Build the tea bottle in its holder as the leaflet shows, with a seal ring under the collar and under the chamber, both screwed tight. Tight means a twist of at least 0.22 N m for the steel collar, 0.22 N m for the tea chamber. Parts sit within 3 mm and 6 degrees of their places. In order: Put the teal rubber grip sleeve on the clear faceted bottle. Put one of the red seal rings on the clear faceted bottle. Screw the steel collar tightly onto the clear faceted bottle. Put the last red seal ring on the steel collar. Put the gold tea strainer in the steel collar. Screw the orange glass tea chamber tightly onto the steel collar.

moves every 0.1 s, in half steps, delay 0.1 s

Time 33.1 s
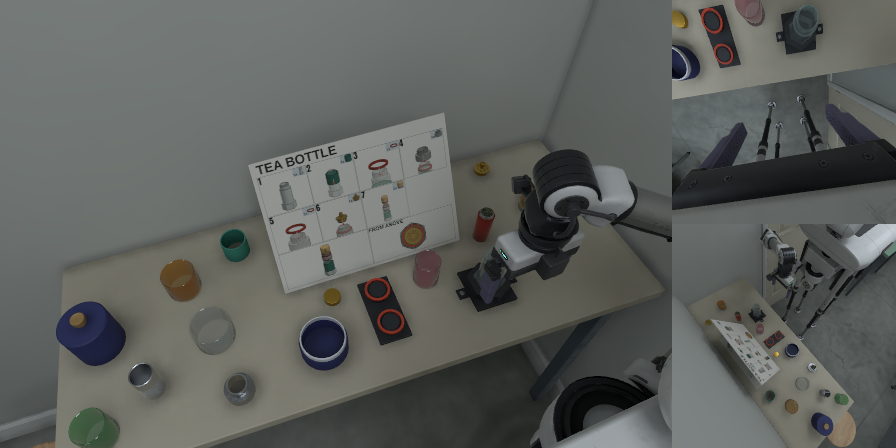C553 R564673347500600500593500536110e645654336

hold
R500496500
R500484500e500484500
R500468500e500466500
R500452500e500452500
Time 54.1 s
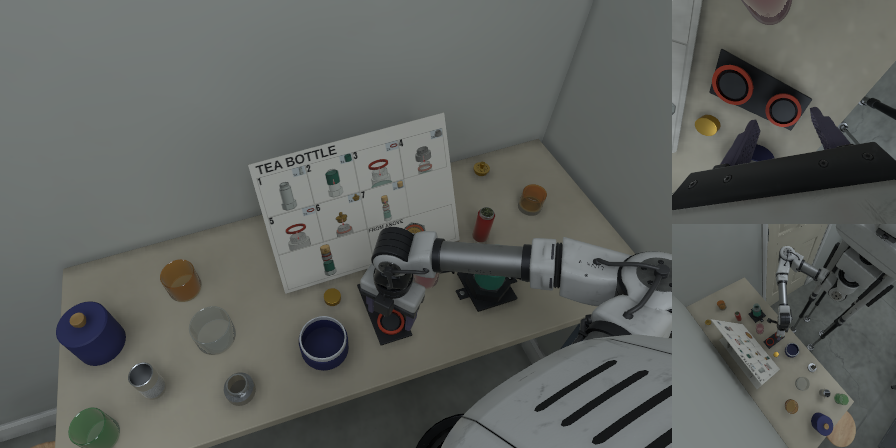C553 R517728363500600500586500448071e597648327

hold
R502514502
R504528504
R504534502
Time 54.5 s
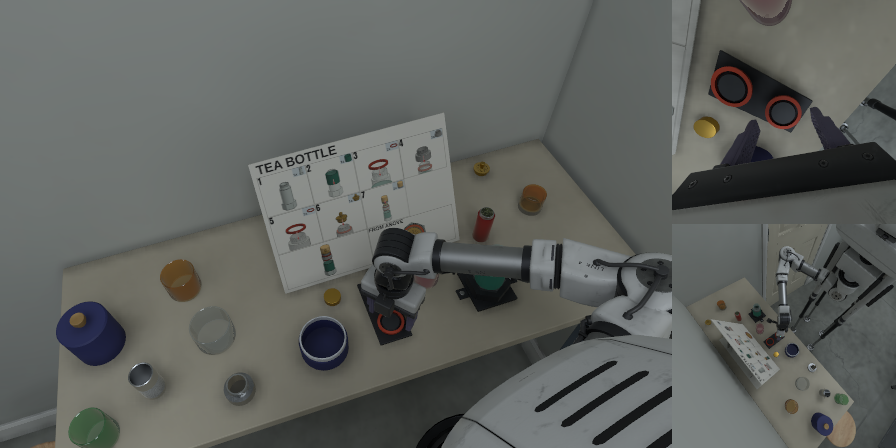C553 R517730363500600500586500448071e597648327

R502530502
R502518500
hold
hold
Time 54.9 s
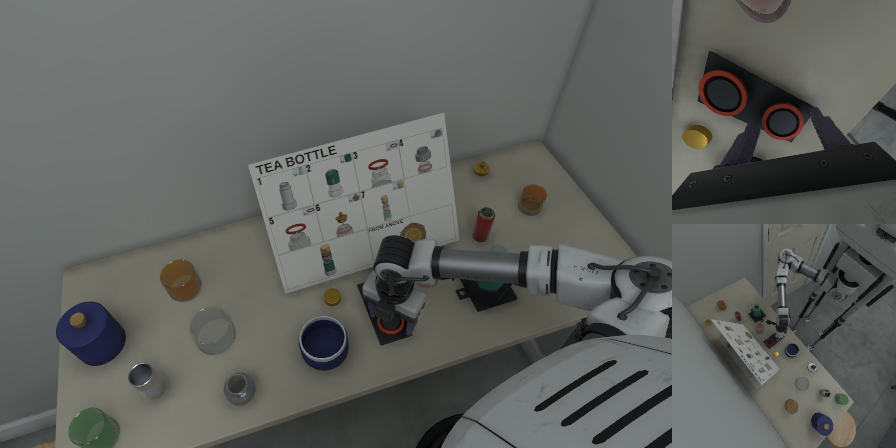C553 R517735363500600500586500448071e597651328

R500500500500500500478
hold
hold
hold
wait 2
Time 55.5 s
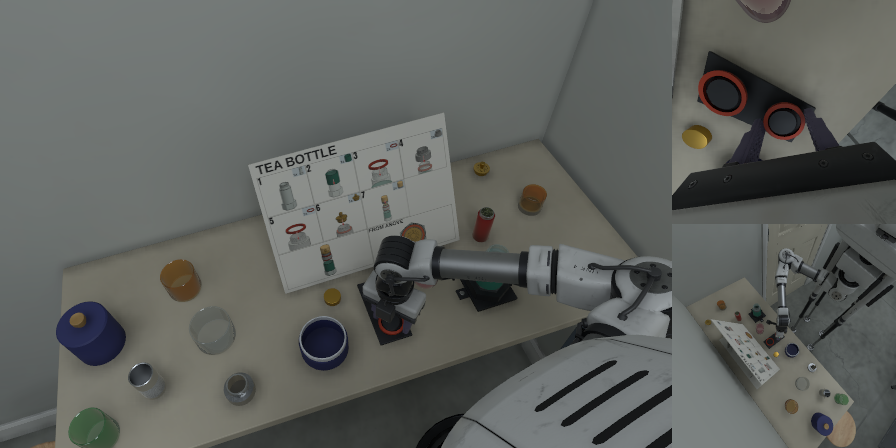C553 R518735363500600500586500448054e597651328

R500498500
R500492500
R500484502
R500472502
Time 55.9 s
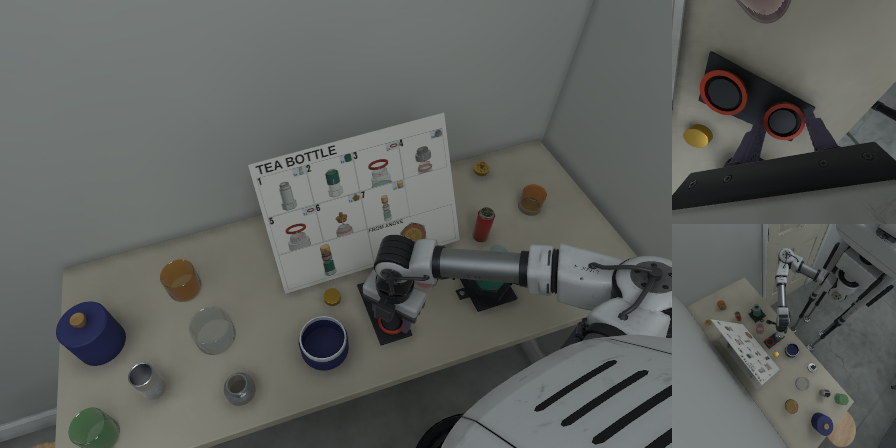C553 R517734363500600500586500448054e597651328

R500468500
R500478500
hold
R500500500
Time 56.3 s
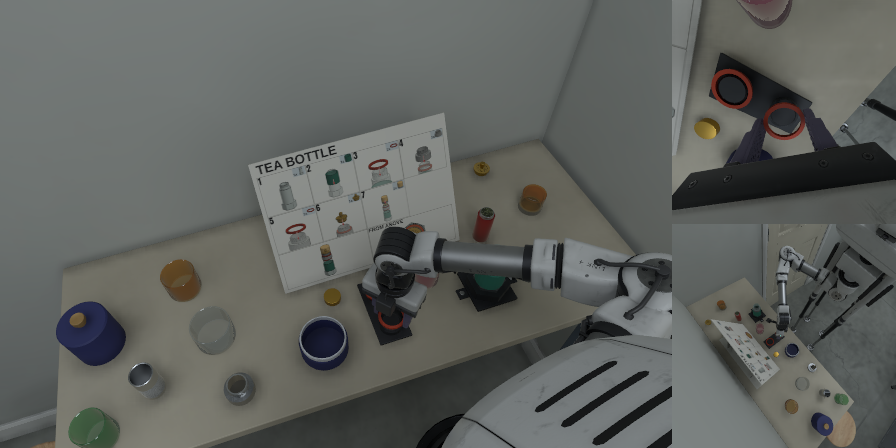C553 R517729363500600500586500448054e597648327

hold
R502496500
R508478502500506500500
R518460507500512500500
R537444516500516500500
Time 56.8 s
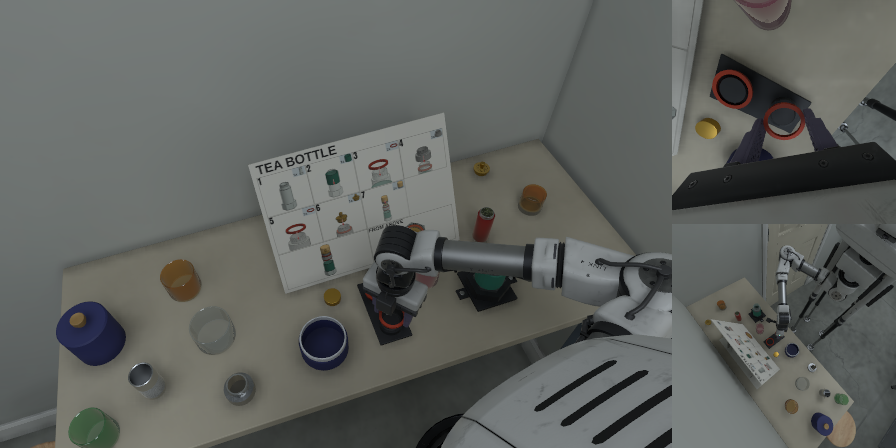C553 R518727364500600500585500447054e598647326

R557438525500518500500
R573438532500520500500
R580442534500520500500
R586446536500520500500
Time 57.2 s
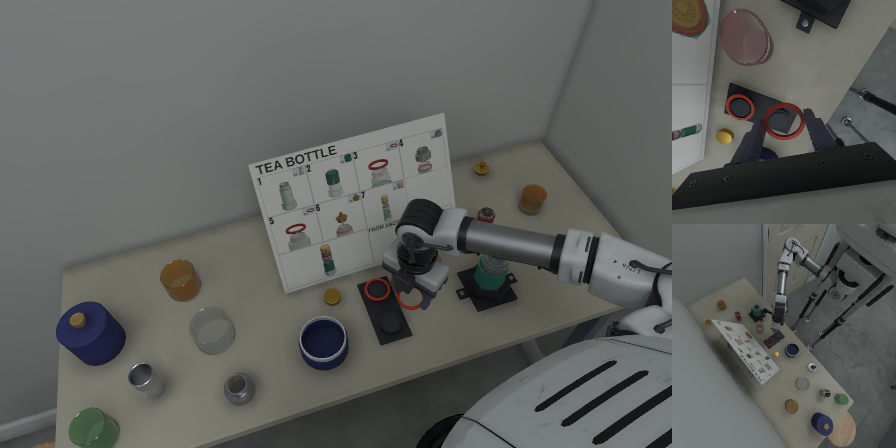C553 R529715368500600501577501437054e603640318

R590450536500520500500
R594454537498520500500
R596458539500520498500
R594468537500520498500
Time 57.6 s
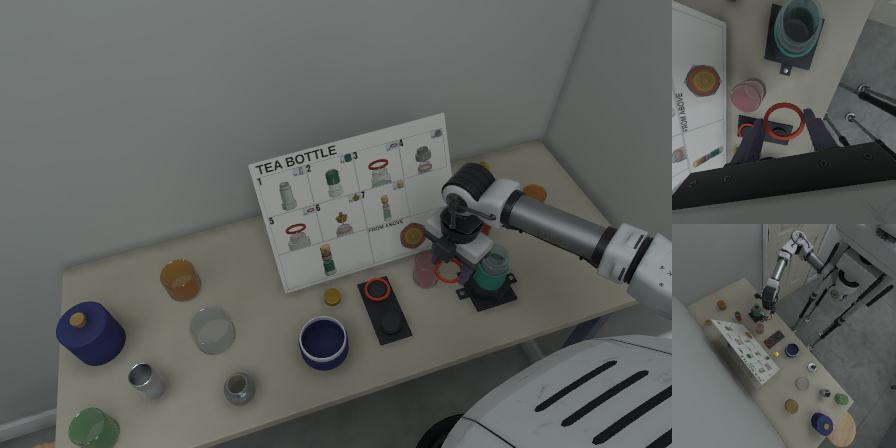C553 R547704376499600500567500426054e607636308

R588478534500520500500
R577494530500520500500
R563508525500520498500
R539520516500518498500
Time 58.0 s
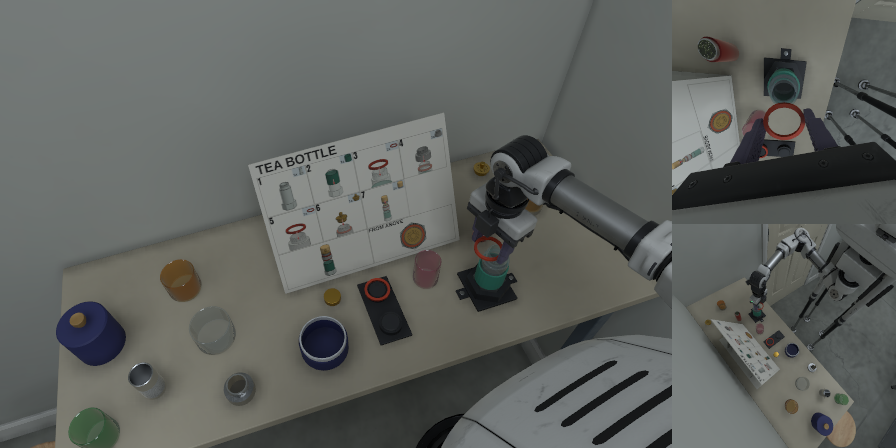C553 R566699383499600500556500417054e609635304

R520526507500514500500
R506524500
R500516500
R498508500
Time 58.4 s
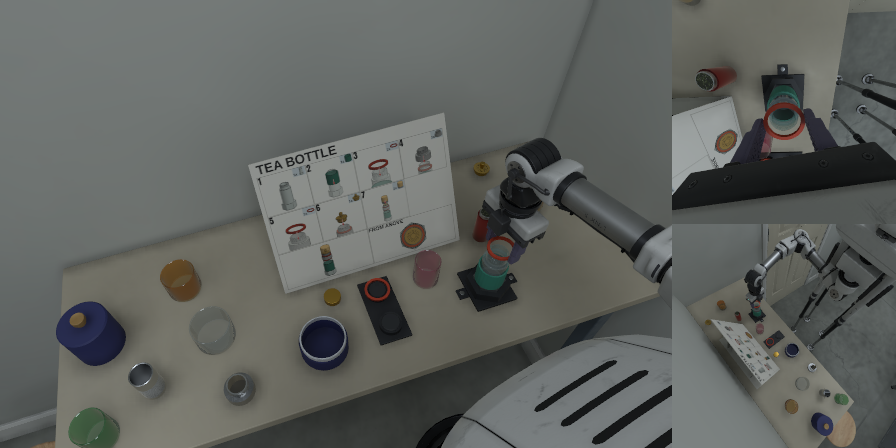C553 R571704385500600500547500412054e610637304

R498504500
hold
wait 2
R498502500
R498502498
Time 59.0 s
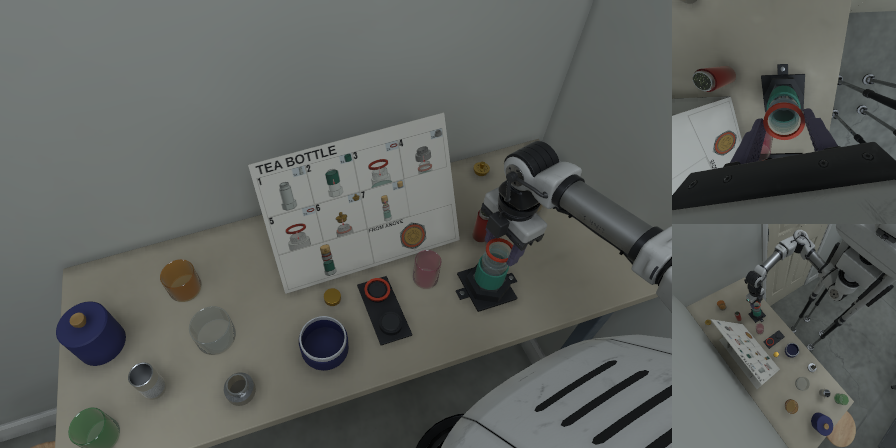C553 R571705385500600500548500412054e610637304

R498504500
R498506500
R500510502
R500514502
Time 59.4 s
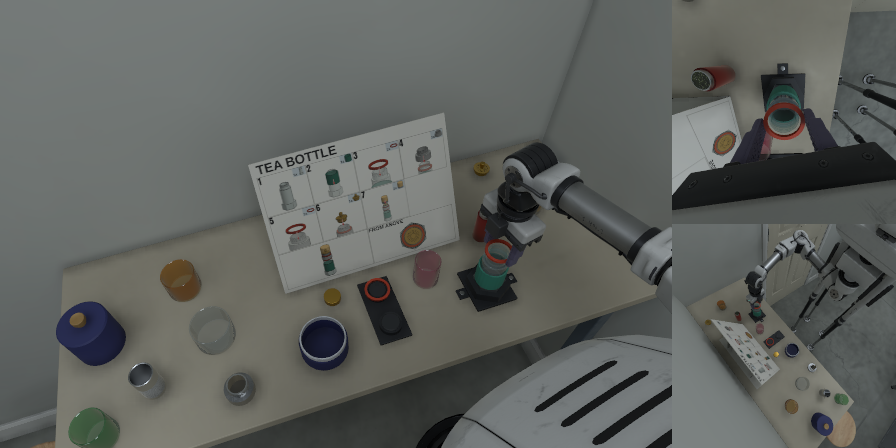C553 R571706385500600500548500412054e610638304

R500518500
R500520500
R502516500
R502512500
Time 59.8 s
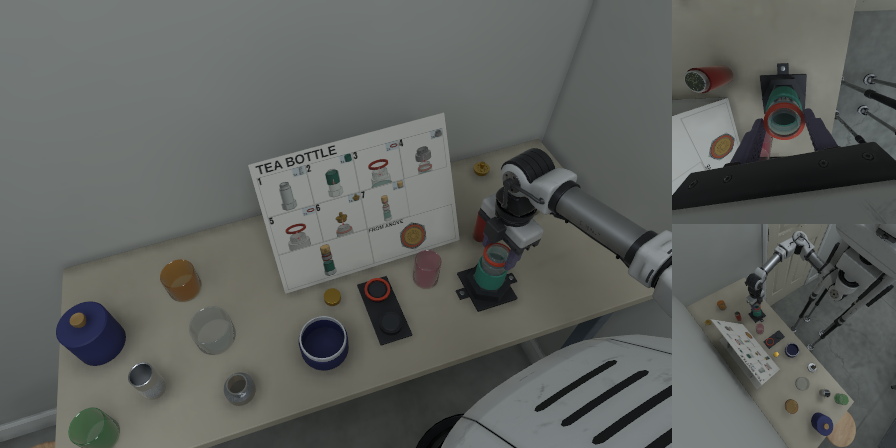C553 R571709385500600500548500412054e610639304

R500508500
hold
hold
hold
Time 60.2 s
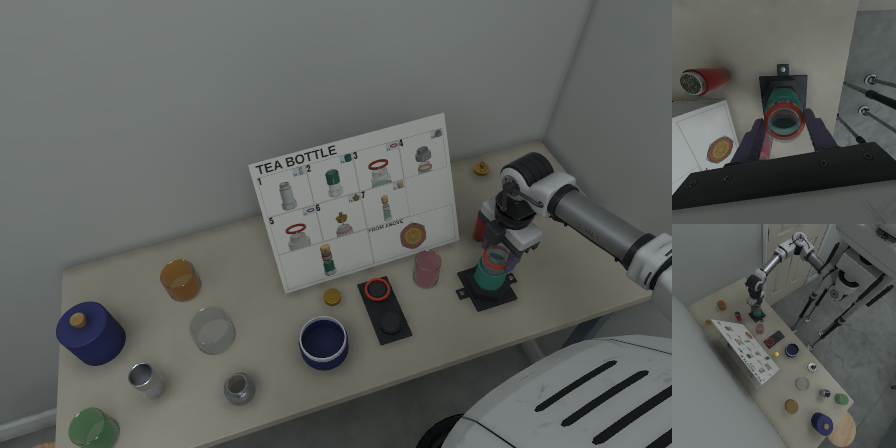C553 R571711385500600500548500412054e610640305

R500500500500502500517
hold
hold
hold
hold
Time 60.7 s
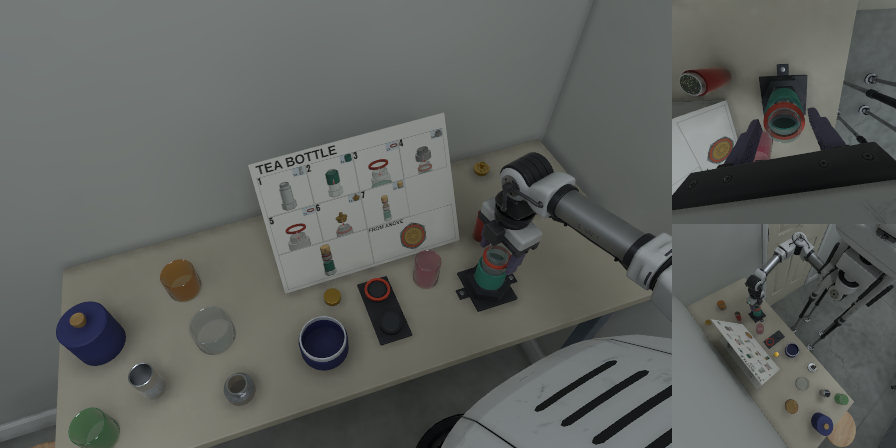C553 R571711385500600500547500412071e610640305

hold
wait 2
R500478500500488500503
R494458498500476500500
R471452487502466500500
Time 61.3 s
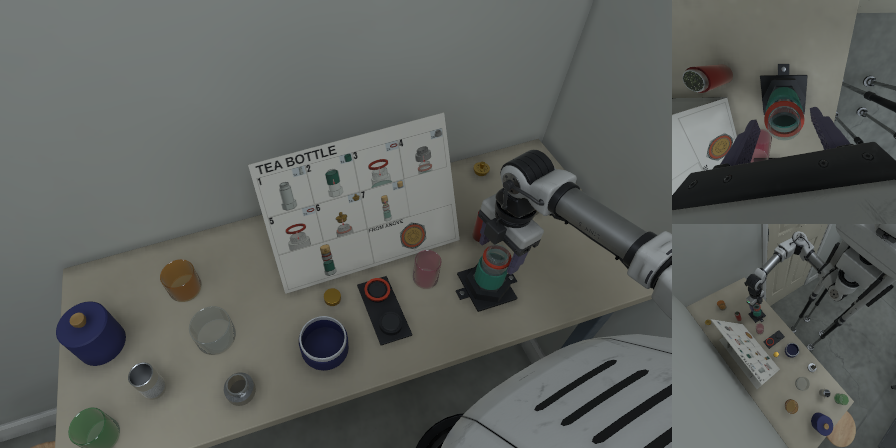C553 R571708385500600500552500414071e610640304

R441458475500462500500
R419474468500460500500
R408490464500460500500
R404498461500460500500
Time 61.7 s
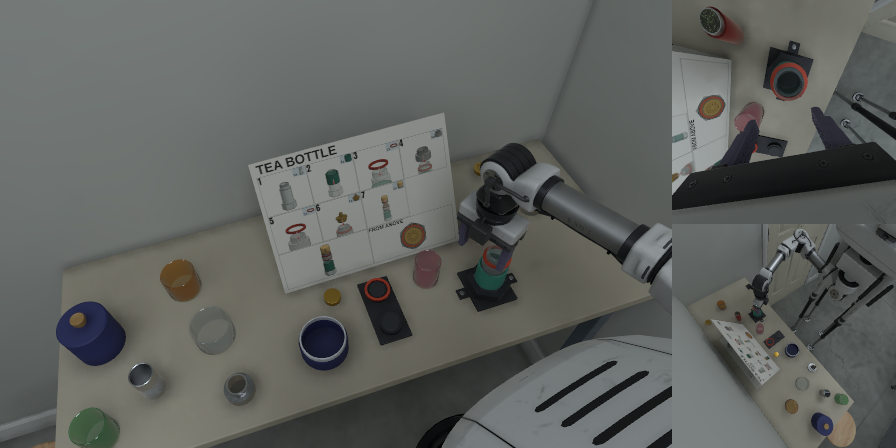C553 R560701381500600500570500429074e609636305

R404500459500460500500
R400502459500460500500
R398504459498462500500
R398508461498462500500
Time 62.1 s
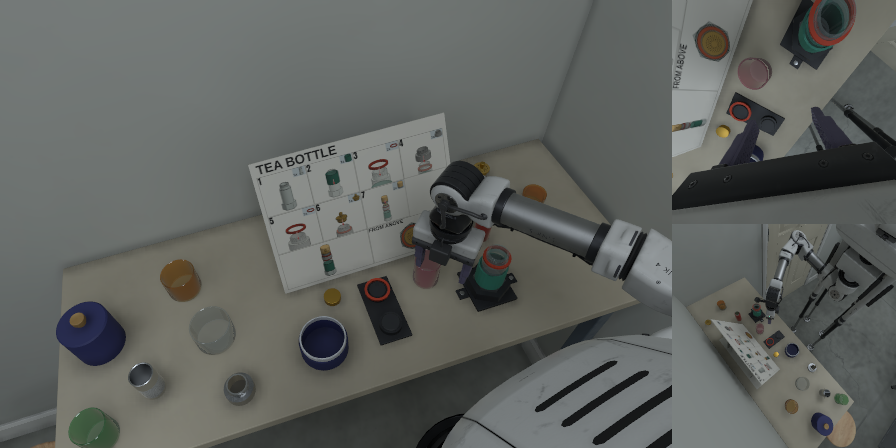C553 R540701372500600501588500452074e606635311

R402512461500460500500
R404514459500460502500
R406512459500460502500
R404512459500460500500
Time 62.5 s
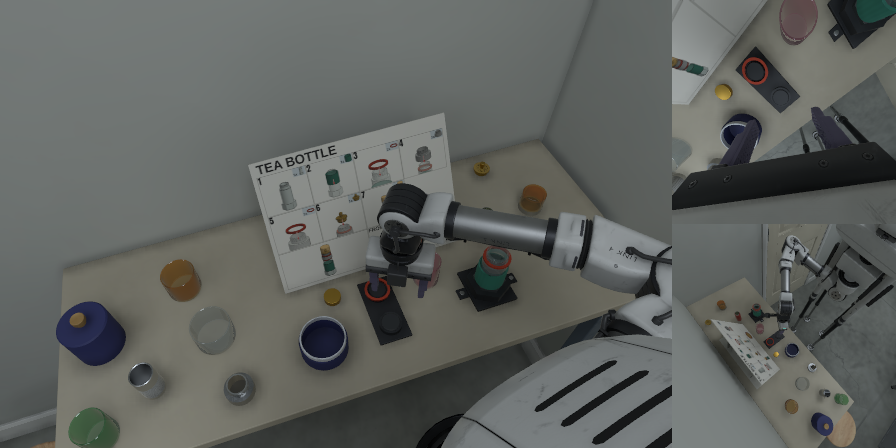C553 R517704363500600500598500482074e599635322

R402514459500460500500
R402512459498460500500
R402510461498460502500
R404512461500460502500
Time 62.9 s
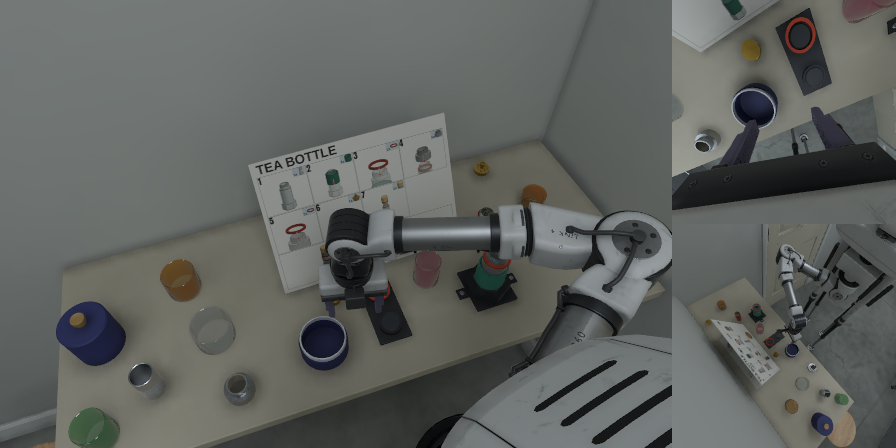C553 R497706354501600500599499511074e586636336

R406516463500460500500
R408516462500460500500
R410514462500462502500
R408518462500462502500
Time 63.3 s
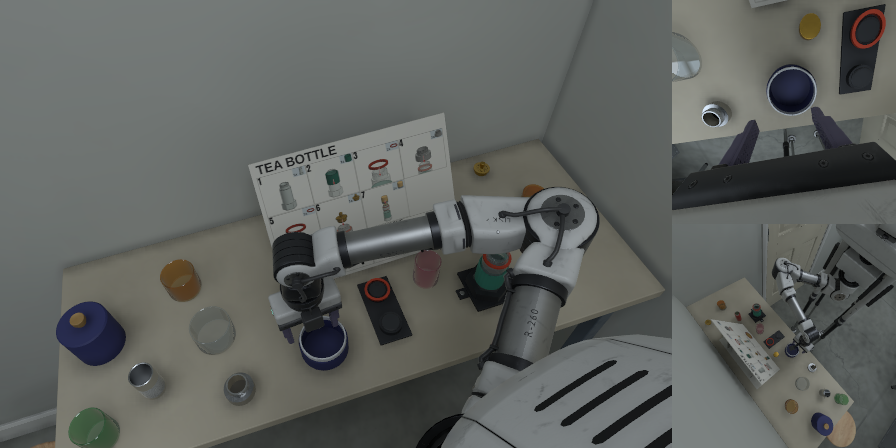C553 R477709346500600500592500539074e568638348

R404522461500460500500
R404526459500460500500
R408528460500460502500
R414532462500460502500
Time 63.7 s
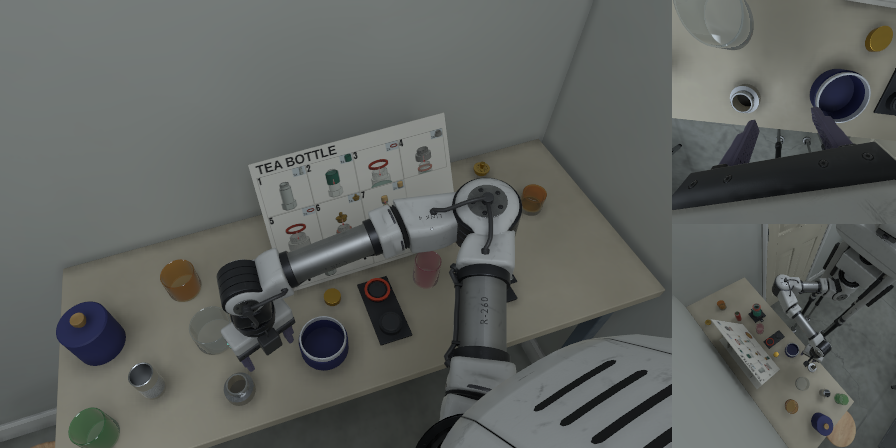C553 R457714338500600500577500564074e547641357

R422536466500462500500
R441538473500466500500
R461536482500472502500
R482530491500482502500
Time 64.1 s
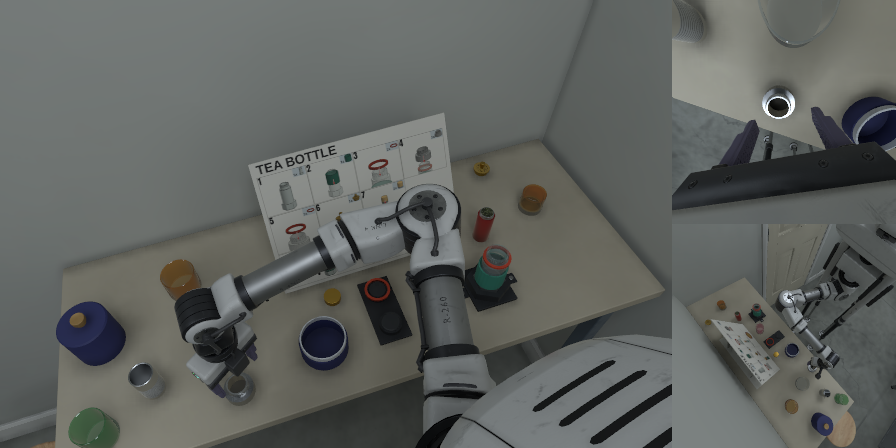C553 R443722332501600500558500582074e528646359

R494522498
R500514502
R500508502
hold
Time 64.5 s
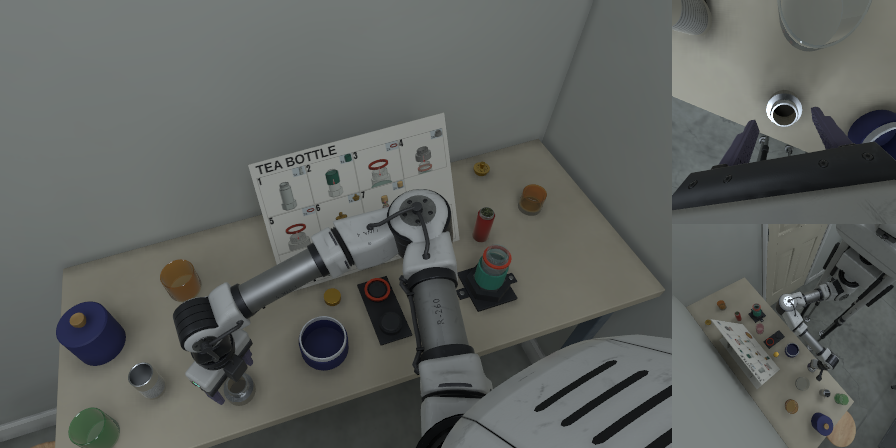C553 R441726331500600500553500585074e525649360

hold
hold
R502512498
R504526498
R504542498
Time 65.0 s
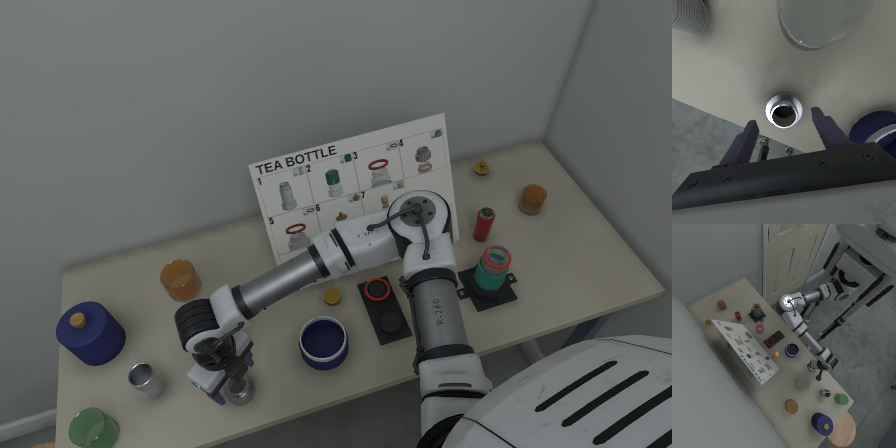C553 R442728331500600500553500585074e525650360

R502548500
R502542500e498530502
R502532502
R502518502
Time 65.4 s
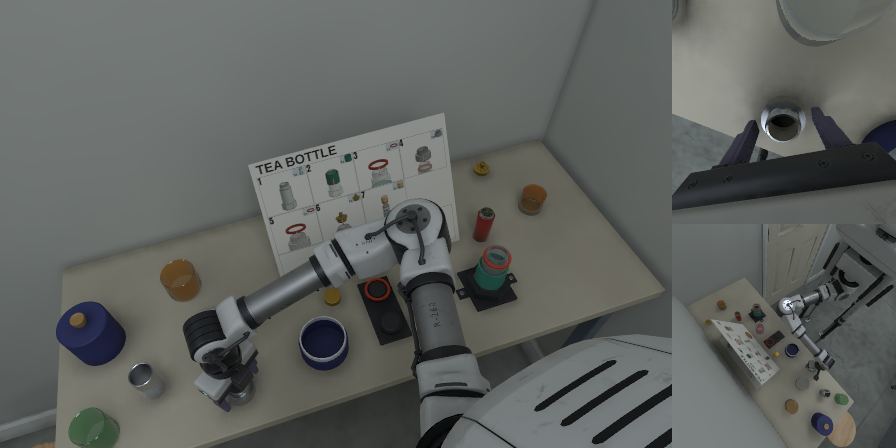C553 R442736331500600500553500585074e525655360

hold
hold
R500498500500500500473
hold
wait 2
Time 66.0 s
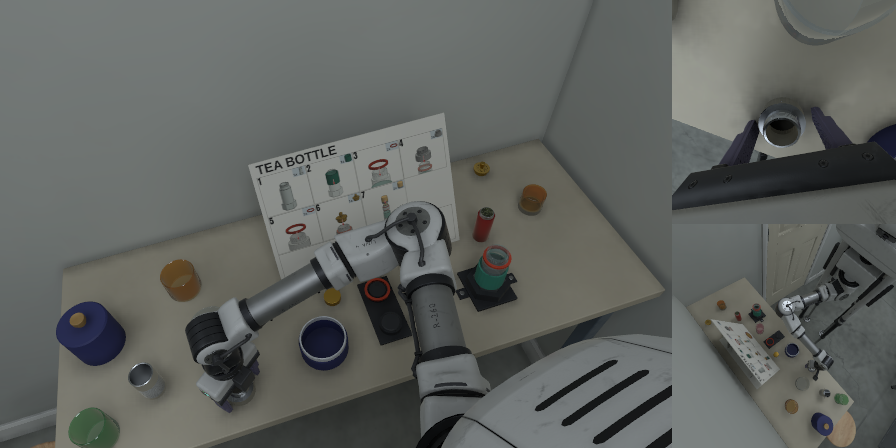C553 R442738331500600500553500584074e525656360

hold
hold
R500498500
R500488500
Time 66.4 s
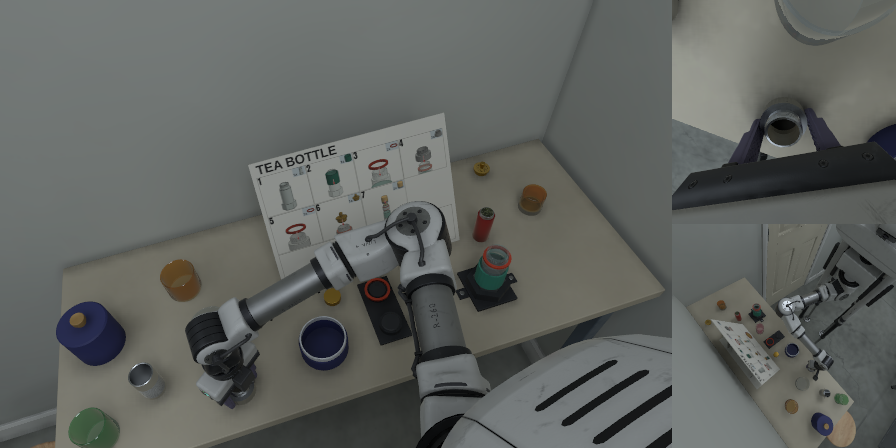C553 R442738331500600500553500584057e525656360

R500476500
R500462502
R500456502
R500468502
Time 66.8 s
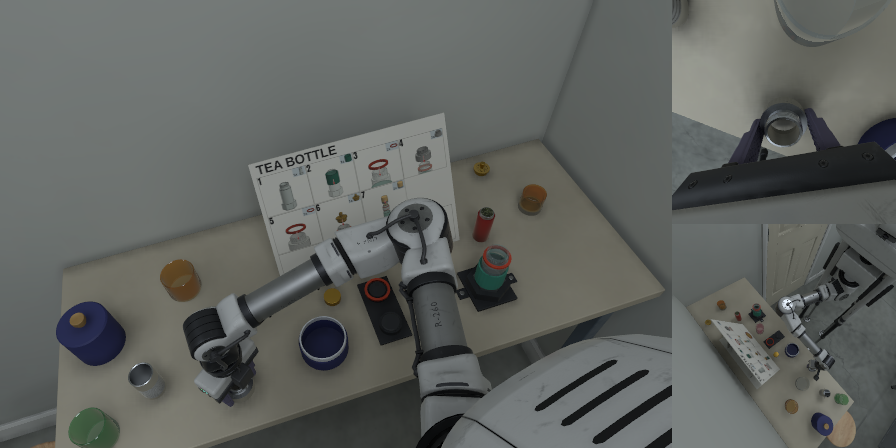C553 R442733331500600500554500584057e526654360

hold
hold
hold
R510484504500504500500
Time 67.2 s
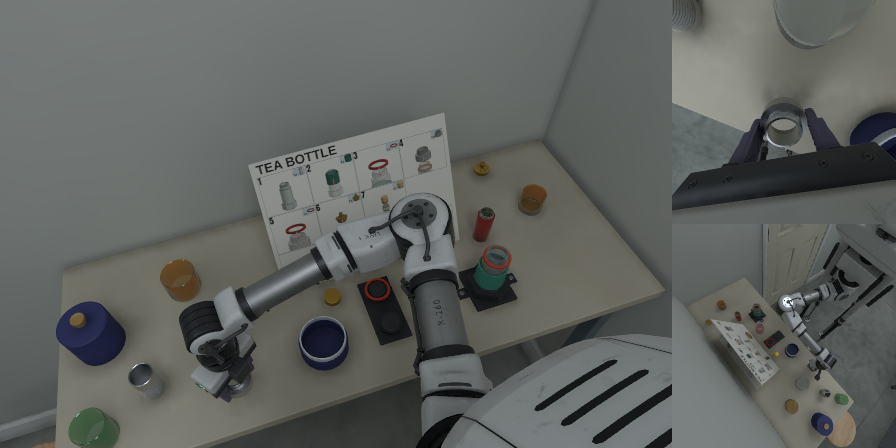C553 R442729332500600500554500584057e526652360

R525466511500508500500
R551456522500512500500
R573456532500514500500
R588458534500516500500
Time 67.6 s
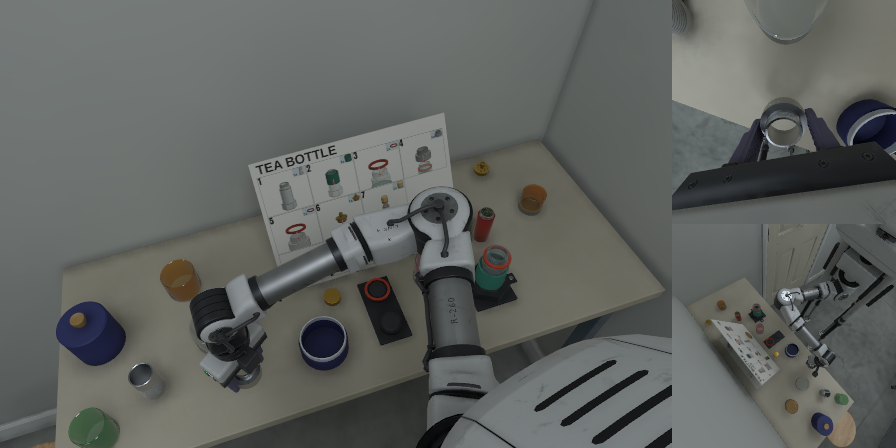C553 R448724334500600500558500582057e533648360

R593462532500516500500
R595466533500516498500
R592468534500514498500
R592472536500514498500
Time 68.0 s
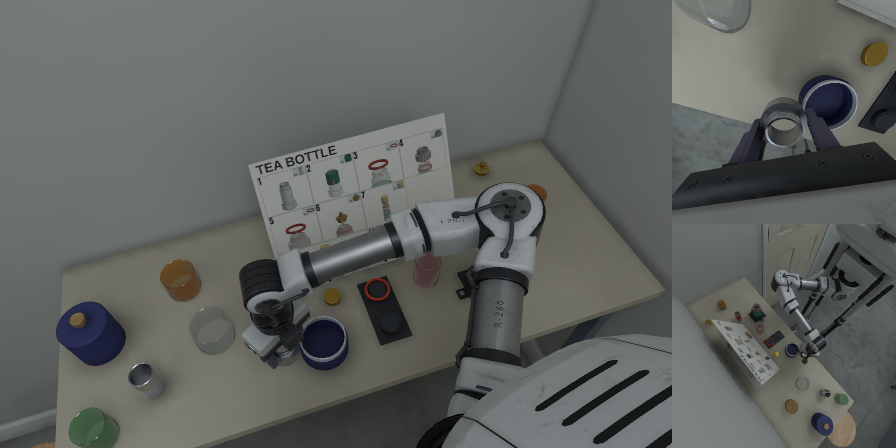C553 R469715342500600500568500574057e555642355

R592474538500516500500
R592474540500516500500
R592472542500514500500e587494442
R594474545500514498500
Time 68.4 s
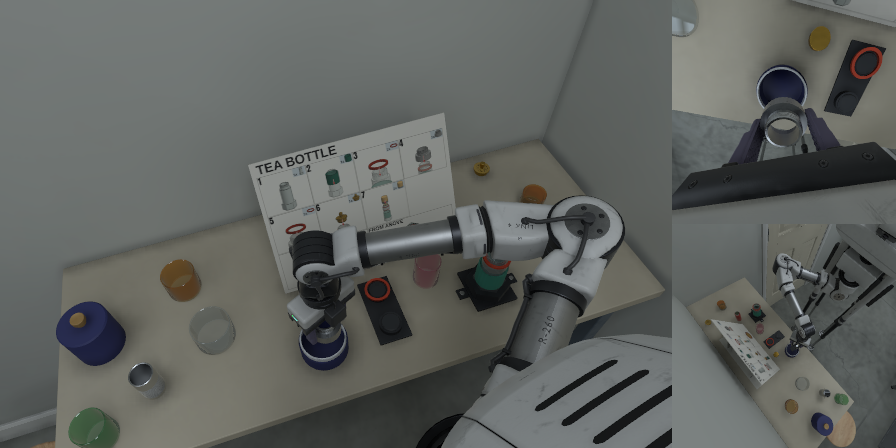C553 R488709350499600500575500566057e575639345

R598476547500516498500
R600480545500516498500
R600482541500514500500
R598484539500514500500
